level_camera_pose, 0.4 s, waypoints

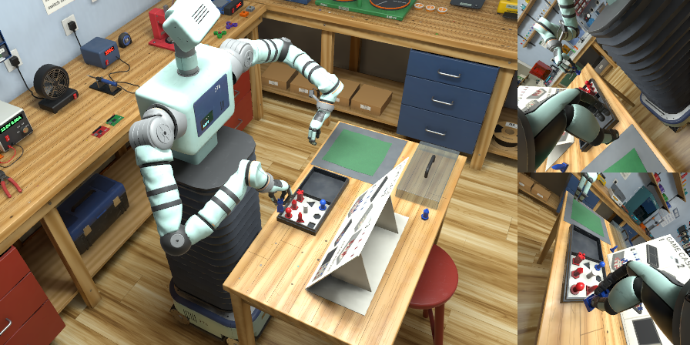R -4 1197 1113, 0 100 0, 94 0 35, 7, tips 12 28 104, 17 44 105, 3 51 106. L 139 1209 1434, 0 100 0, 49 0 87, 26, tips 12 -20 105, 18 -59 106, 4 -58 105. Base. Camera 1320, -4 69 72, 100 6 0
R499799528500600500594500535007t500500500i500500500m500500500 L535802609500600500549500587026t500500500i500500500m500500500 B500500500

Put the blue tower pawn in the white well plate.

R512799525502600501573498569000t499506498i500499500m500495498 L535802608500600500549500587026
